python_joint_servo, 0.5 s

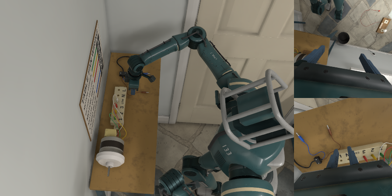R joints 111 56 -114 92 99 -79 33, 506 -332 80, 7 0 -100, -1 100 0, 28. L joints -18 128 46 117 132 -91 49, 336 247 261, 0 0 -100, 0 100 0, 110. Torso joints 326. Base. Camera 406 554 1405, 2 -54 -84, -100 -6 2
right.servo_j([1.933, 0.980, -1.993, 1.602, 1.729, -1.387, 0.569])
right.gripper.move(0.028)
left.servo_j([-0.319, 2.241, 0.804, 2.040, 2.303, -1.586, 0.855])
left.gripper.move(0.110)
torso.move(0.326)
base.move(0.000, 0.000, 0.000)

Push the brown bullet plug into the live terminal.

right.servo_j([1.845, 0.831, -1.999, 1.272, 1.924, -1.698, 0.383])
